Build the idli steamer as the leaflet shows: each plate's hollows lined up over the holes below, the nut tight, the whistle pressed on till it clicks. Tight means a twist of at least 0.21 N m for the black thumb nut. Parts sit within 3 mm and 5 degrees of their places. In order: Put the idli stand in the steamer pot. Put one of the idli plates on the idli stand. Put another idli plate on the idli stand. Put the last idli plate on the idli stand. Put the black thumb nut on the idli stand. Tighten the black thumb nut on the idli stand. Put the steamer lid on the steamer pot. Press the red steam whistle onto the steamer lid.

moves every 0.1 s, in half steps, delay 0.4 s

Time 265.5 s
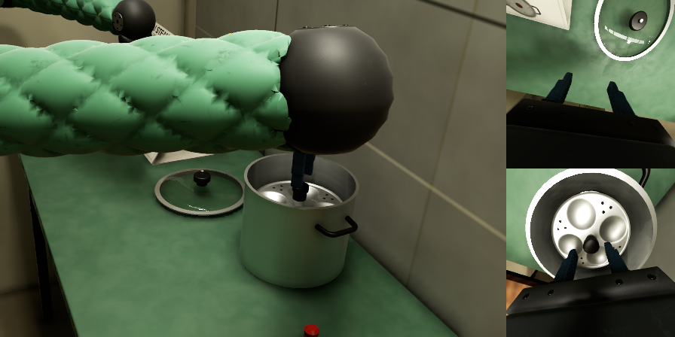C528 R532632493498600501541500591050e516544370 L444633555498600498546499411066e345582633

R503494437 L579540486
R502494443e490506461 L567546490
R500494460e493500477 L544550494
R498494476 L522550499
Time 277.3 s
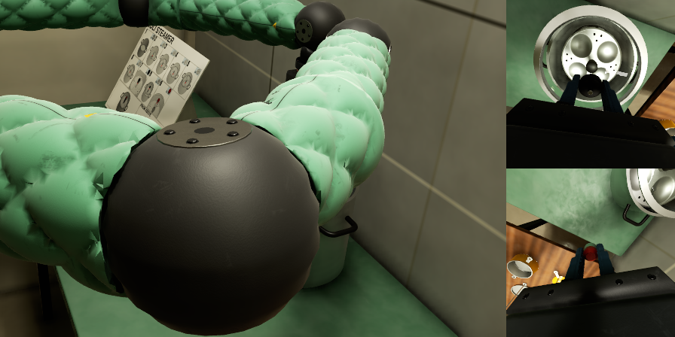C528 R537609435498600501541500591024e493545315 L531615494498600499546500411039e437573578

L496510501
hold
hold
hold
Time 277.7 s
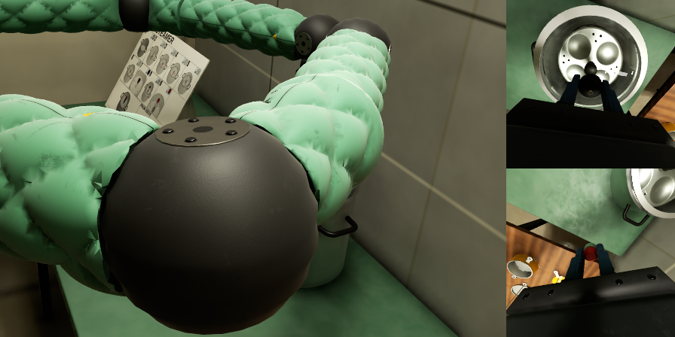C528 R537609435498600501541500591024e493545315 L531620493498600499546500411039e437576577

hold
hold
hold
L496494503
hold
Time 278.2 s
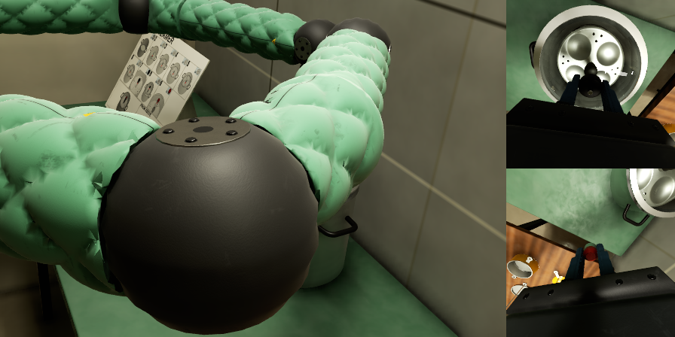C528 R537609435498600501541500591024e493545315 L531621493498600499546500411039e437577578

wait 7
L496496499
L496498499
L496500499
L498500500
L498502500
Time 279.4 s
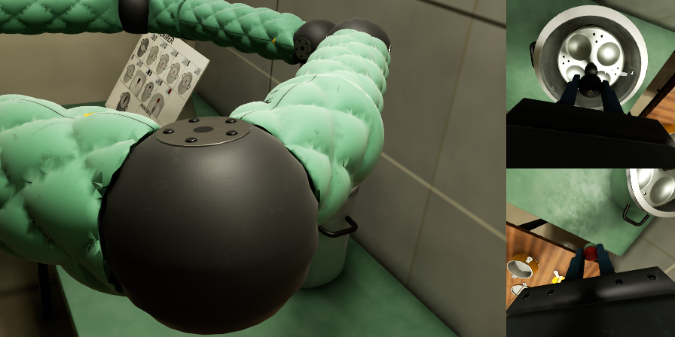C528 R537609435498600501541500591024e493545315 L531621494498600499546500411039e437577578

L496502501
L496500501
L496500501
L496500501
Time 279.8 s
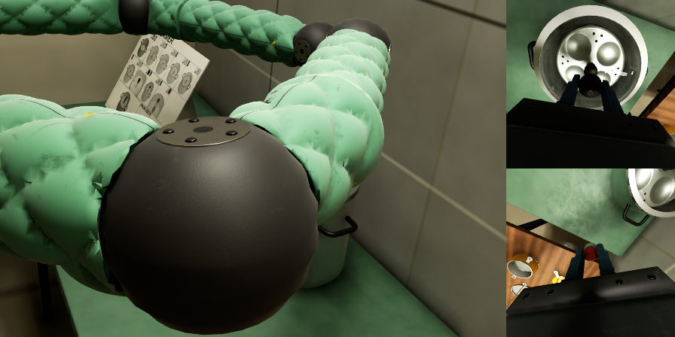C528 R537609435498600501541500591024e493545315 L531623493498600499546500411039e437577578

L496500501
hold
L498496500
hold
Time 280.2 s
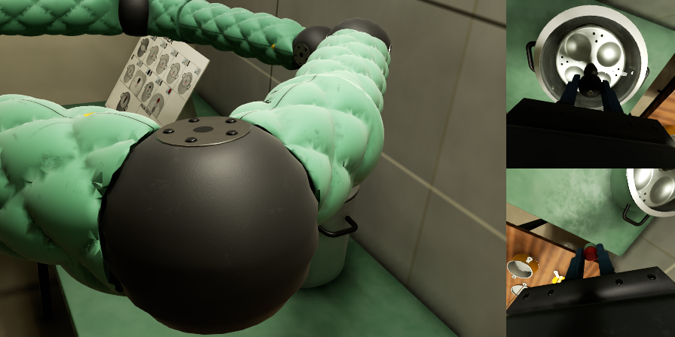C528 R537609435498600501541500591024e493545315 L531624493498600499546500411039e437578578

hold
L496494501
hold
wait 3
L496496501500500500525
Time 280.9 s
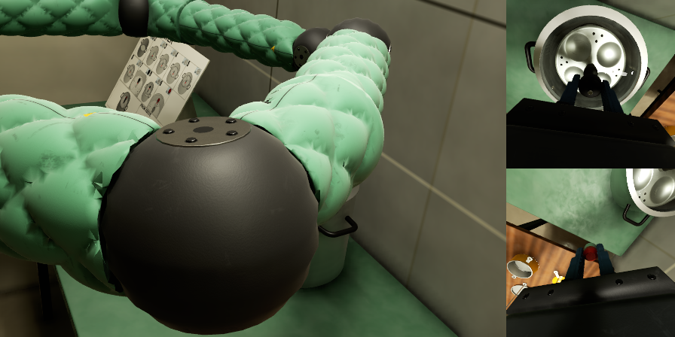C528 R537609435498600501541500591024e493545315 L531625493498600499546500411039e437578578

hold
hold
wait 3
L498490500
L496480501
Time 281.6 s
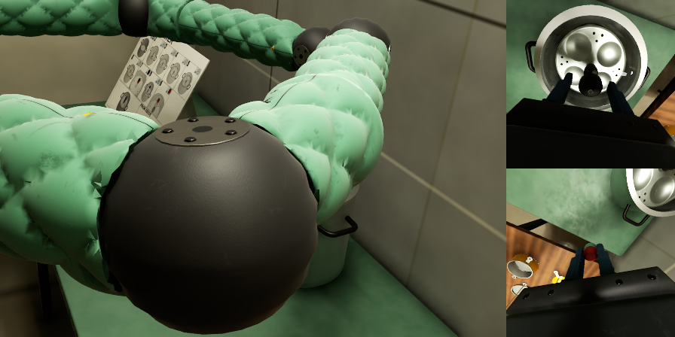C528 R537609435498600501541500591024e493545315 L530625493498600499546500411064e437578578

L496462501
L498448500
L498438500
L494438503
L485444510
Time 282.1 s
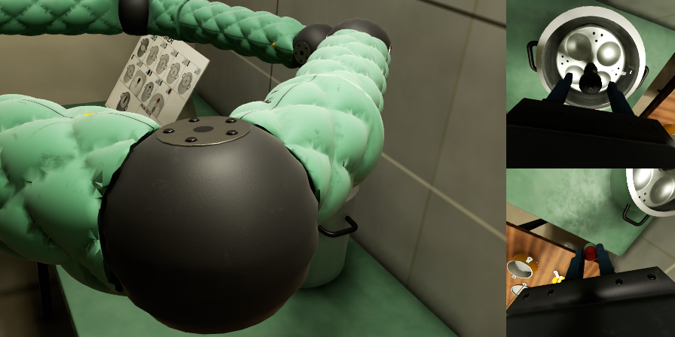C528 R537609435498600501541500591024e493545315 L530622493498600499546500411064e437578578

L475458520500500500540
L454476533500500500540
L434486546500500500540
L425494555500500500540
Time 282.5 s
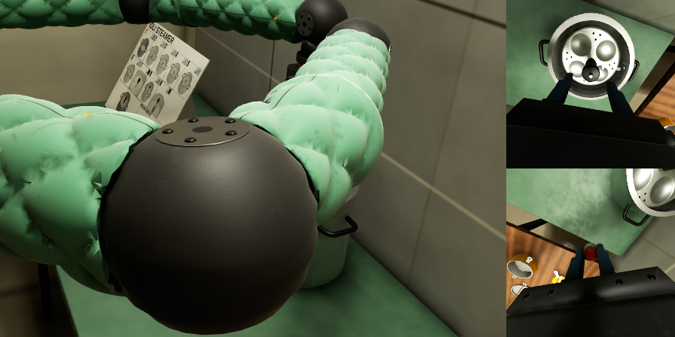C528 R537609435498600501541500591024e493545315 L530611493498600499546500411064e437571578

L423496556500500500520
L421498556
L419498556
L419498556
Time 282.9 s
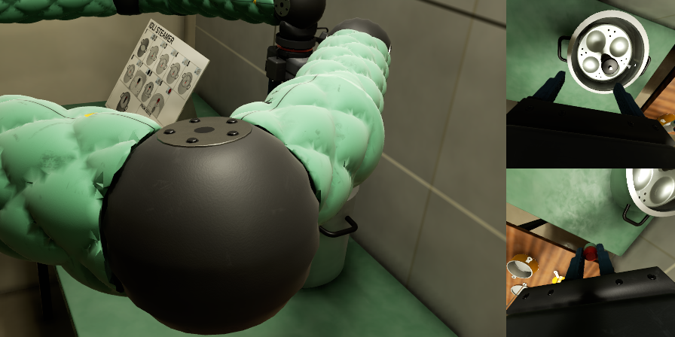C528 R537609435498600501541500591024e493545316 L519605502499600499546500411100e430569586

L423498554
L421498556
L421498554
L421496556
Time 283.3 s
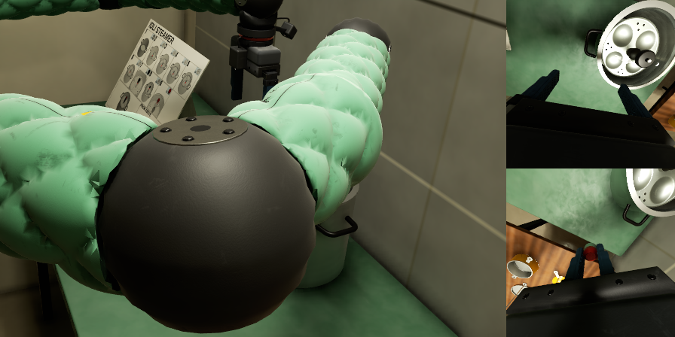C528 R537609435498600501541500591024e493545315 L503605514499600499546500411110e416570601

L421496556
L421498556
L422498558
L422498558
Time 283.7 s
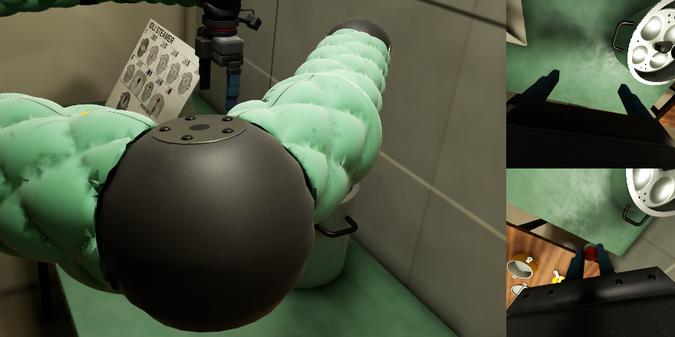C528 R537609435498600501541500591024e493545315 L488605524499600499546500411110e400571613

L423498556
L421498556e414502531
L421498554e411496527
L425498553
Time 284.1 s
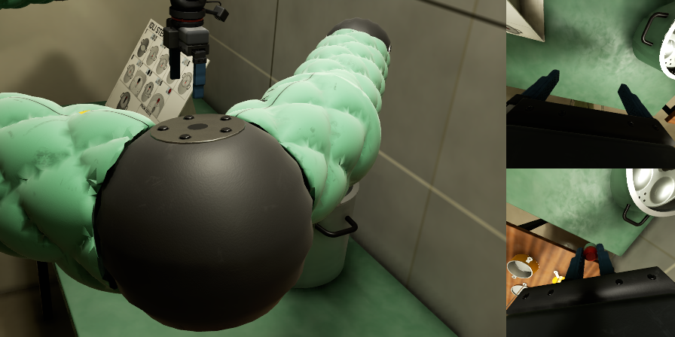C528 R537609435498600501541500591024e493545315 L469605538499600499546500411110e382572623

L427498553
L438500545
L453496535
L467498523
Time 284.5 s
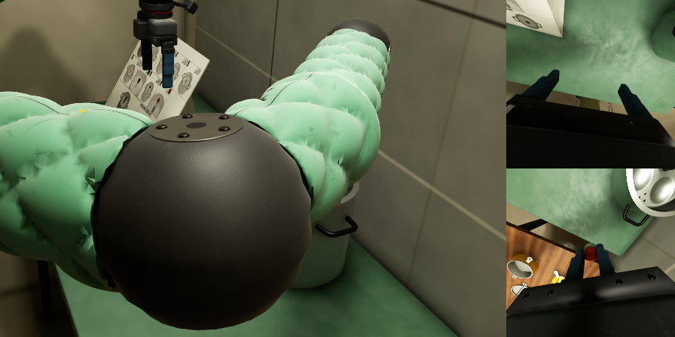C528 R537609435498600501541500591024e493545315 L452605550499600499545500411110e361572631

L480500513
L489498506
hold
hold
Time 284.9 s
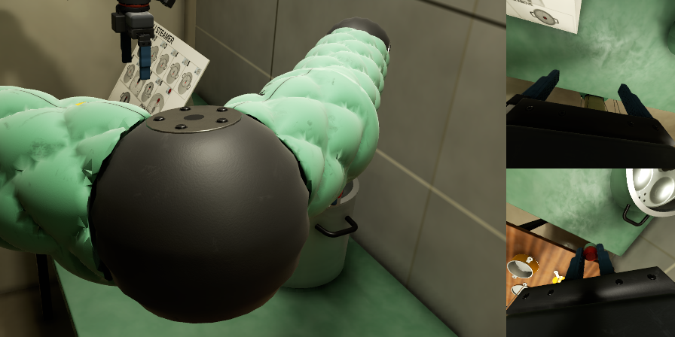C528 R537609435498600501541500591024e493544315 L440605559499600499546500411110e343572634

hold
hold
hold
L498500498
hold
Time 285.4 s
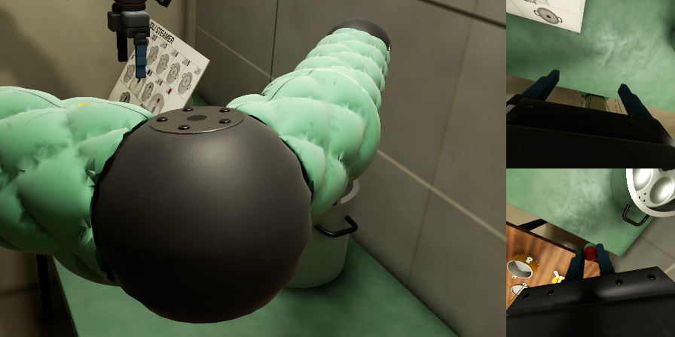C528 R537609435498600501541500591024e493544315 L439605560498600499546500411110e339572634

L498498500
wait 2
R497496508
R497498519
R495498533
R493498548
R491498562
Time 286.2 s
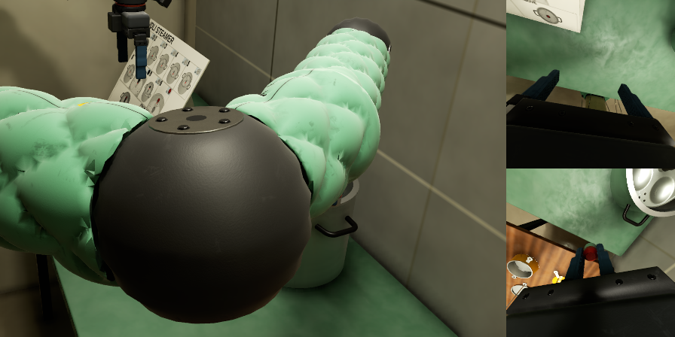C528 R537609435498600501541500591024e493544315 L439606560498600499546500411110e339572634

R492498572e539480575
R491498576e538478577
R491498576
R491498574
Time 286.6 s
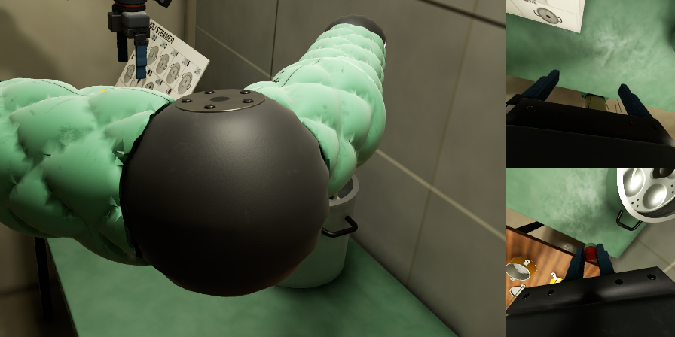C528 R536610442498600501541500591024e496543321 L439606560498600499546500411110e339572634

R489498574
R491498576
R493498576e529490585
R493498574e525488585
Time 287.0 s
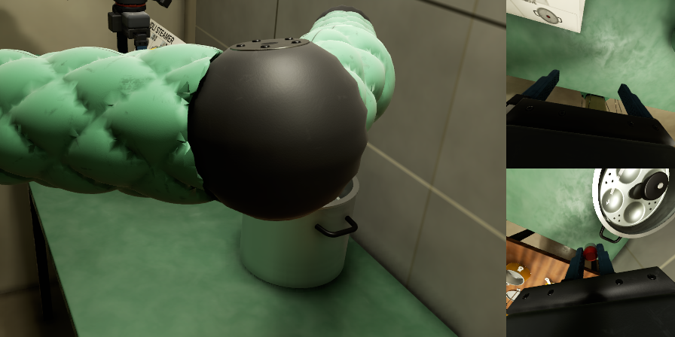C528 R535610458498600501541500591024e503538335 L439606560498600499546500411110e339572634

R492498572 L498498498
R492498568
R495500559
R496504541
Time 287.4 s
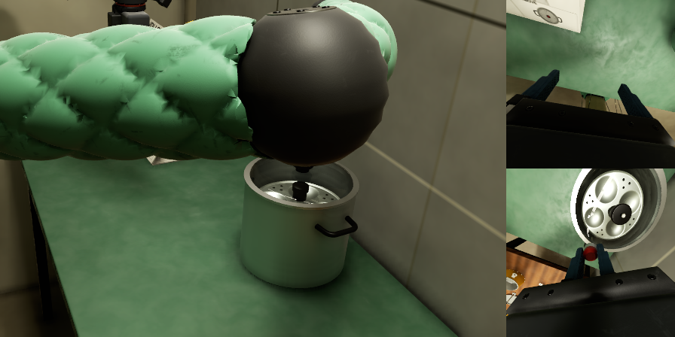C528 R534610473498600501541500591024e509536351 L439606560498600499546500411110e339572634

R495508521
R497514507
R500518500
R500518498
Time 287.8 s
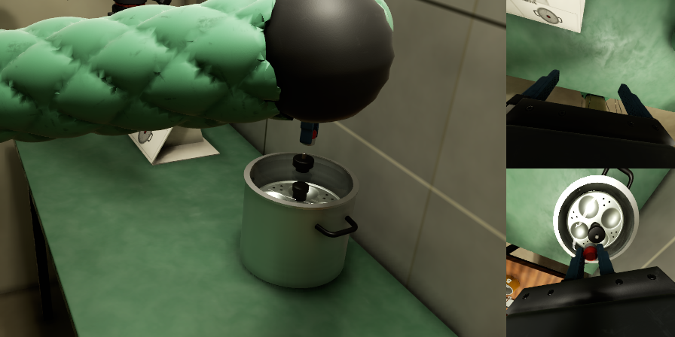C528 R533611490498600501541500591024e513534366 L439606561498600499546500411110e339572634

R500512498
R498506498
hold
hold
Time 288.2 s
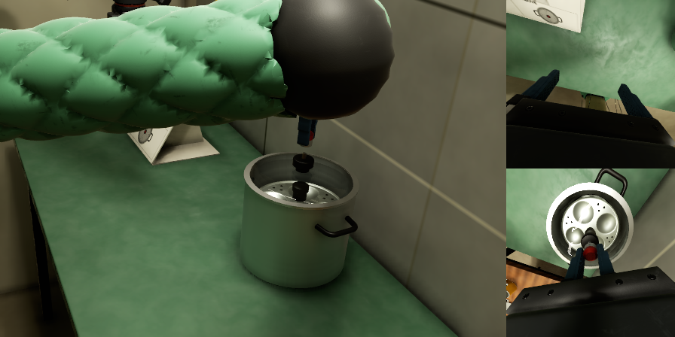C528 R532614494498600501541500591024e514536369 L439606561498600499546500411110e339572634

R499496496
hold
hold
R499498496
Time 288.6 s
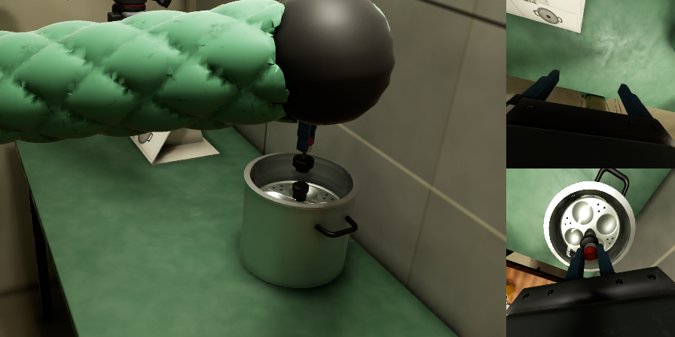C528 R532617494498600501541500591024e514537370 L439606561498600499546500411110e339572634

R499498494
hold
hold
hold
hold
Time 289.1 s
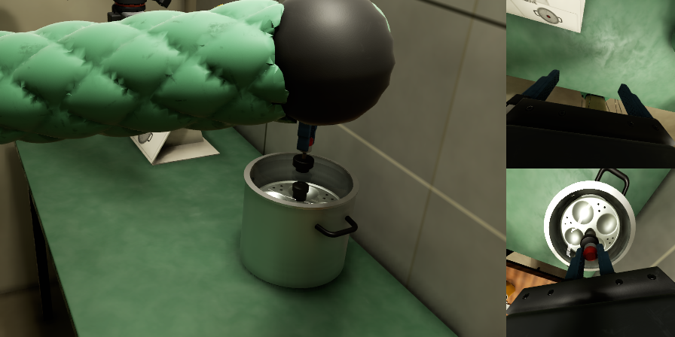C528 R532617494498600501541500591024e514537369 L439606561498600499546500411110e339572634

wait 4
R497500496
R497502496
R497502496
R498504498
R500504498
R500504498
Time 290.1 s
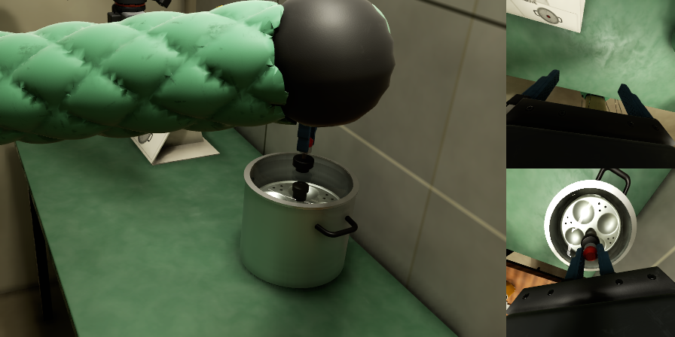C528 R532617493498600501541500591024e514537369 L439606561498600499546500411110e339572634

R497504496
R497504496
R498502498
R498504498
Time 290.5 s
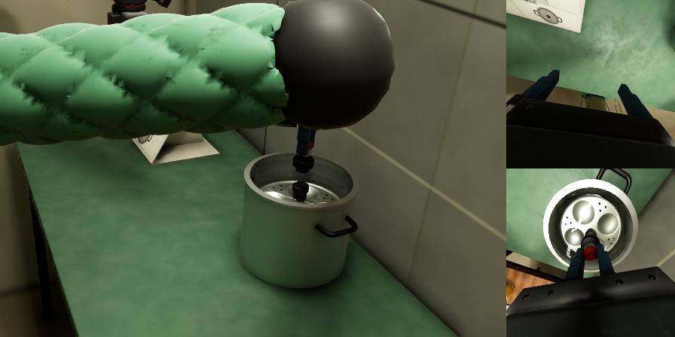C528 R532618493498600501541500591024e514538369 L439606561498600499546500411110e339572634

R498504498
R499502496
hold
hold
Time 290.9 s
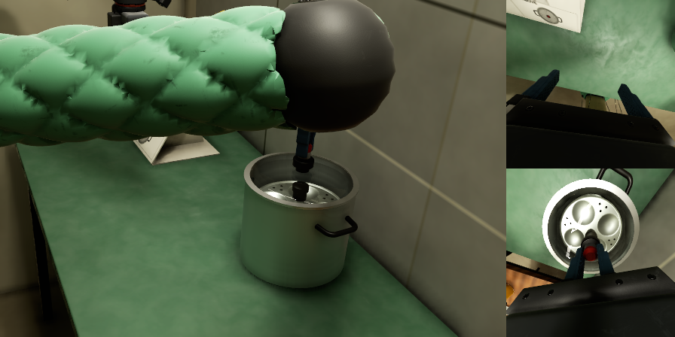C528 R532620493498600501541500591024e514538369 L439606561498600499546500411110e339572634

hold
R498500498
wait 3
R500502498
hold
R499504496
R499506496
R499508496
R500510498
R500512498
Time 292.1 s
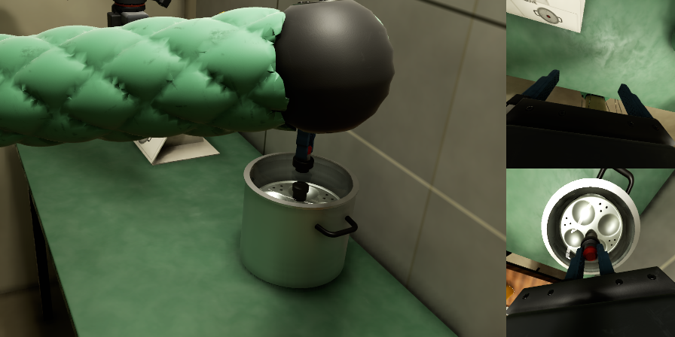C528 R532621493498600501541500591024e515539369 L439606561498600499546500411110e339572634

R500514498e504506514
hold
hold
R499514496
hold
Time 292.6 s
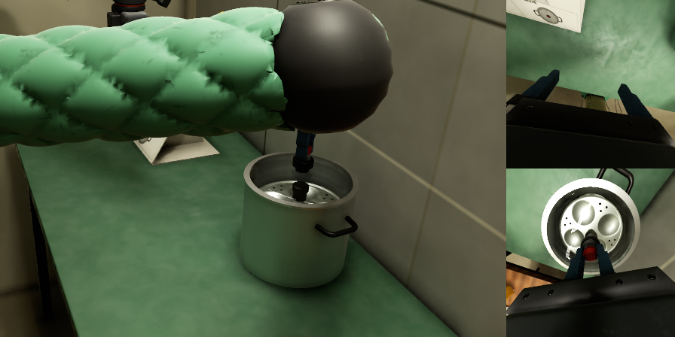C528 R532621493498600501541500591024e515539369 L438606561498600499546500411110e339572634

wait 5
R499512496
R499510496
R499506496
R499504496
R499502496
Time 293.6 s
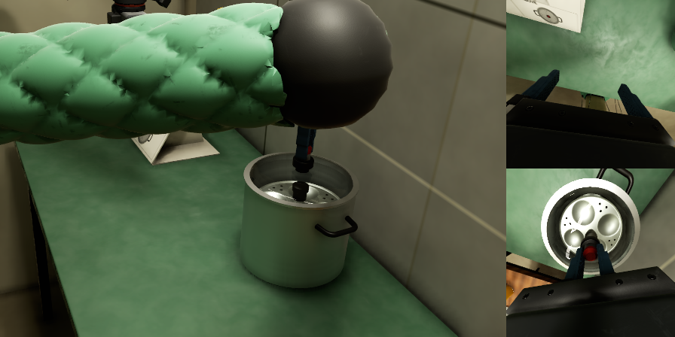C528 R532621493498600501541500591024e515538370 L439606561498600499546500411110e340572634

R500498498
R500496498
R497494496
R497494496
hold
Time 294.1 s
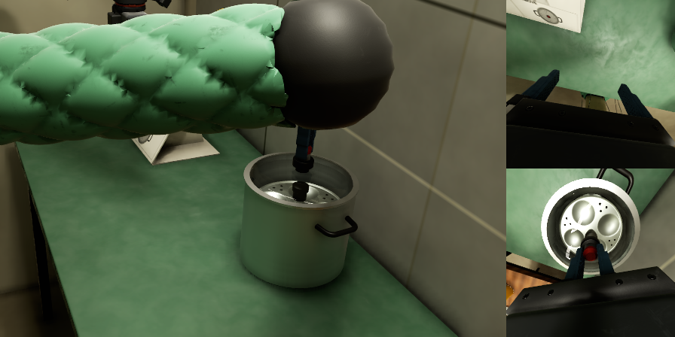C528 R532621493498600501541500591024e514538369 L439606561498600499546500411110e339572634

hold
hold
hold
hold
hold
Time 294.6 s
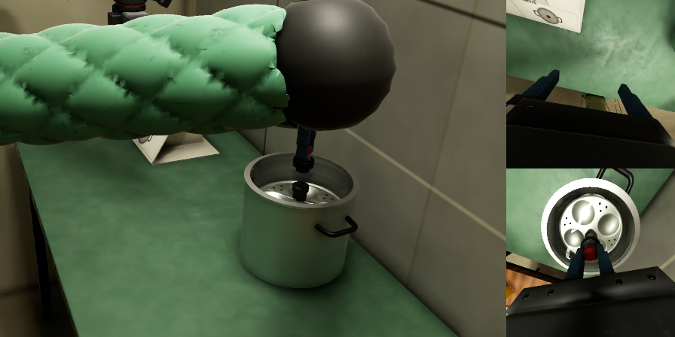C528 R532621493498600501541500591024e514538369 L439606561498600499546500411110e339572634

hold
hold
hold
R498498498
hold
R498500498
hold
hold
R500500498500500500527
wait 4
R497496496
hold
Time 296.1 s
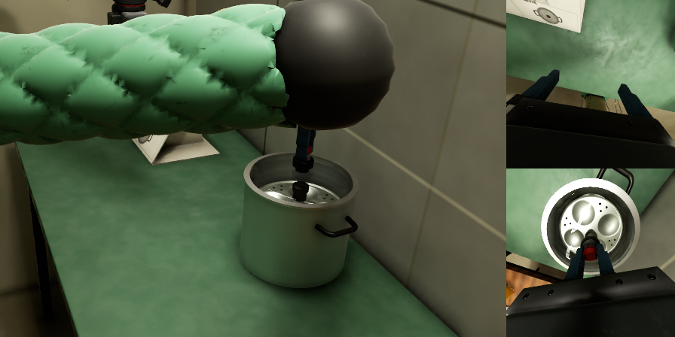C528 R532621493498600501541500591027e514538369 L439606561498600499546500411110e339572634

hold
hold
R500490498
R500478498
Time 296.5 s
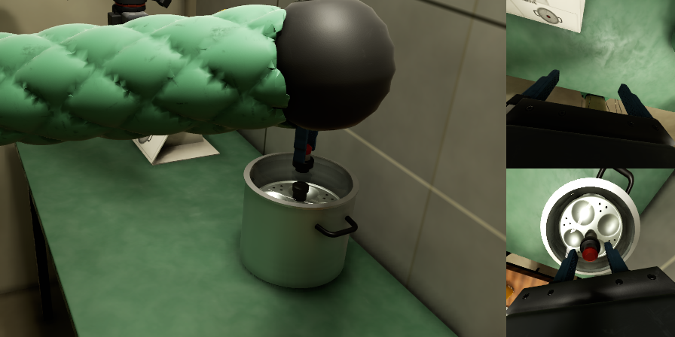C528 R532621493498600501541500591051e515538369 L439606561498600499546500411110e339572634

R497462496
R497448496
R499438496
R499436494
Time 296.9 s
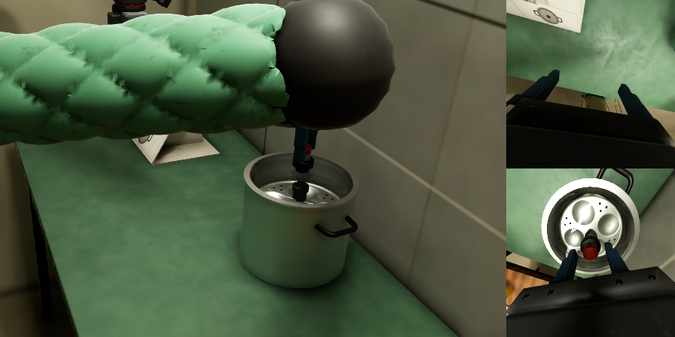C528 R532620493498600501541500591051e514538369 L439606561498600499546500411110e339572634

R497444482e493478497
R497454466500500500540e491484481
R493468440500500500540
R488482419500500500540
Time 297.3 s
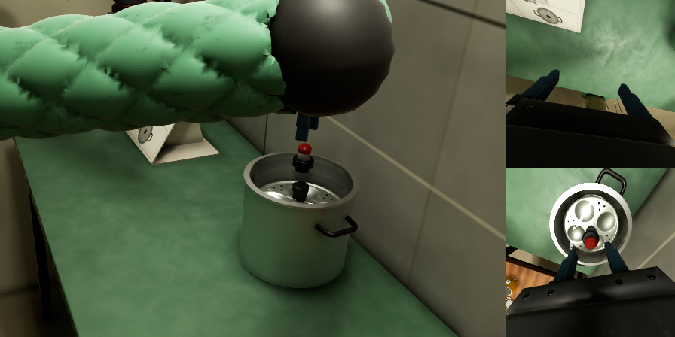C528 R532609493498600501541500591051e513534368 L439606561498600499546500411110e339572634

R488486405500500500540
R487490401500500500536
R488492403e475516425
R488492405e471514423
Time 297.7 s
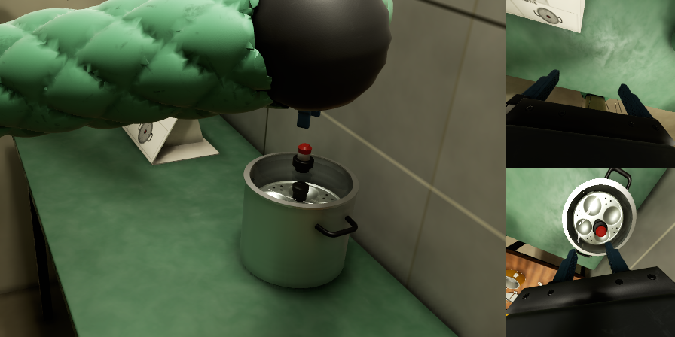C528 R531601486498600501541500591052e510530360 L439606561498600499546500411110e339572634

R488490405e467516424
R486490407
R486490407
R487490409
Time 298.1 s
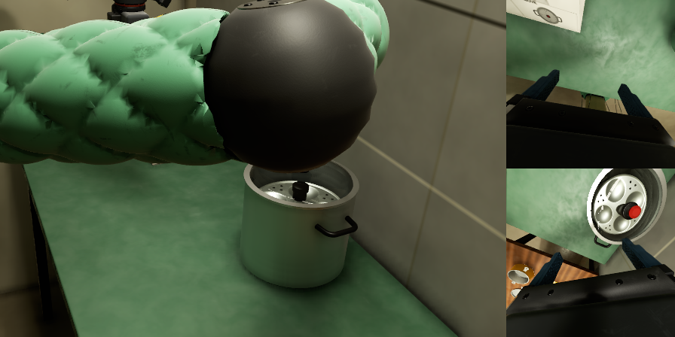C528 R529599462499600501541499591110e504533340 L439606560498600499546500411110e339572634

R489490423
R489492437
R492494461
R495496477
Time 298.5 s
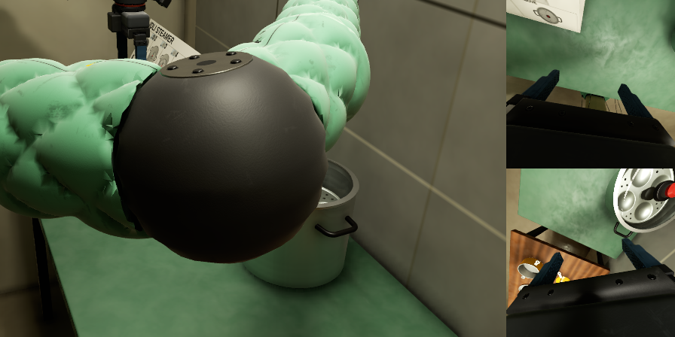C528 R526597444499600501541499591110e495538320 L439606560498600499546500411110e339572634

R497496490
hold
R496496501
hold
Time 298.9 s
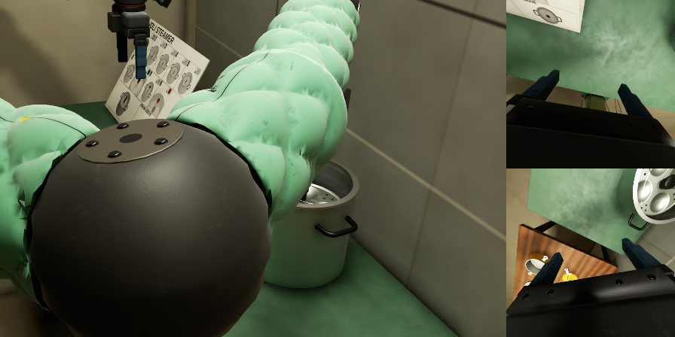C528 R525596430498600501541500591110e487543308 L439606560498600499546500411110e339572634

hold
hold
R496496503
R497496505
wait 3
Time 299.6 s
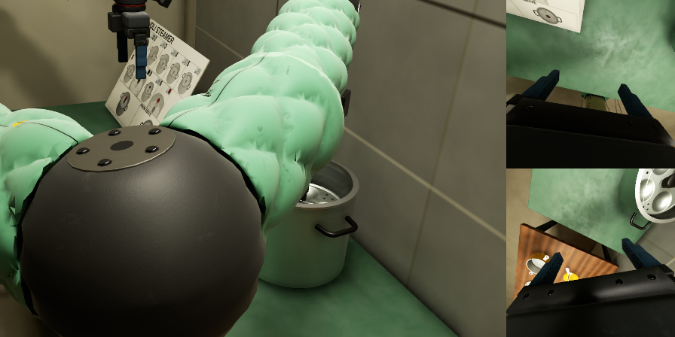C528 R524596429498600501541500591110e486544307 L439606560498600499546500411110e340572634

hold
hold
hold
hold
